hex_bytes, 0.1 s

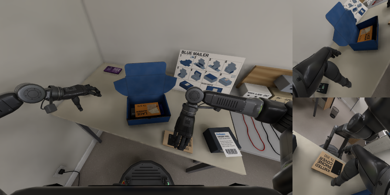R 184 519 185, 0 100 0, -31 0 -95, 96, tips 15 -15 121, 21 109 123, 4 109 124, -13 110 120, -28 107 100. L -301 437 339, 15 98 15, -69 21 -70, 96, tips 15 13 123, 21 -104 125, 4 -106 125, -13 -106 121, -28 -105 102. Base. Head 0 49. Camera 1410, 0 76 64, 100 0 0

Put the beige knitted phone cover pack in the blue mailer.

8067FE80180A8087F9000800800800800800800800800800800800800800800800800800800800800800000800800800800800800800800800800800800800800800800800800800800
